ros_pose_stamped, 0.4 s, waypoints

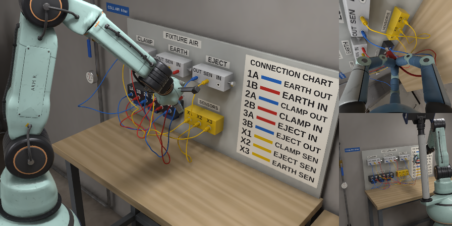R 486 -52 310, 69 32 -65, -70 7 -71, 2, tips 0 -8 131, 10 4 133, -7 3 133. Base. Camera -397 -860 880, 64 61 -46, 69 -72 0
pose: {position: {x: 0.4864, y: -0.0518, z: 0.3103}, orientation: {x: -0.662, y: 0.620, z: -0.157, w: 0.390}}
gripper: {position: 0.0016}
thumb: {thumb_x: 0.0000, thumb_y: -0.0083, thumb_z: 0.1305}
index: {index_x: 0.0095, index_y: 0.0039, index_z: 0.1326}
middle: {middle_x: -0.0074, middle_y: 0.0026, middle_z: 0.1328}
base: {forward: 0.0000, left: 0.0000, turn_left: 0.000}

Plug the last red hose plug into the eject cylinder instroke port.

pose: {position: {x: 0.5655, y: -0.0893, z: 0.3217}, orientation: {x: -0.616, y: 0.659, z: -0.170, w: 0.396}}
gripper: {position: 0.0000}
thumb: {thumb_x: 0.0000, thumb_y: -0.0051, thumb_z: 0.1279}
index: {index_x: 0.0000, index_y: 0.0000, index_z: 0.1261}
middle: {middle_x: 0.0026, middle_y: -0.0014, middle_z: 0.1254}
base: {forward: 0.0005, left: 0.0000, turn_left: 0.000}
